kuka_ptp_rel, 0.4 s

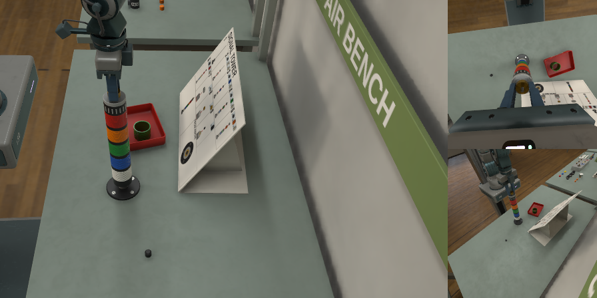R joints 14 4 -1 125 0 51 167, 411 -91 337, 0 0 -100, 3 100 0, 27. Torso joints 605. Base. Camera 499 -909 1000, 15 68 -72, 99 -11 9

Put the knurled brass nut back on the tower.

PTP_REL {A1 1.34, A2 0.35, A3 1.29, A4 -0.03, A5 -0.24, A6 -0.24, A7 -27.95}
GRIP(45.7)
